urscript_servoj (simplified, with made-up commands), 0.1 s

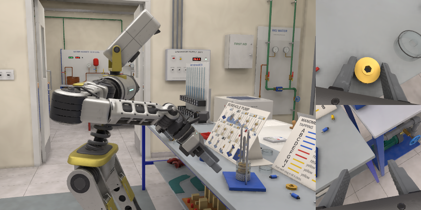R joints 73 91 -83 128 48 -48 -126, 453 -360 187, 72 1 -69, 1 -100 0, 65. L joints 122 129 -135 81 -58 48 -79, 250 600 17, 69 -18 -70, -26 -97 0, 41. Torso joints 405. Base. Camera 382 -1194 476, -12 98 -13, 99 13 1
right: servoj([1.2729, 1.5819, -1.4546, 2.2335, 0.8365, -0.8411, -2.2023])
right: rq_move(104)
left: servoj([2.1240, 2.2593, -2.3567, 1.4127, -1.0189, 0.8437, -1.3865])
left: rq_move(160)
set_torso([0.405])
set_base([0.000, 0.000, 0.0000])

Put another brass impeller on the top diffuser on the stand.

right: servoj([1.2736, 1.5824, -1.4540, 2.2334, 0.8384, -0.8413, -2.2037])
left: servoj([2.0572, 2.2632, -2.2853, 1.4913, -1.0402, 0.8358, -1.3133])
left: rq_move(184)
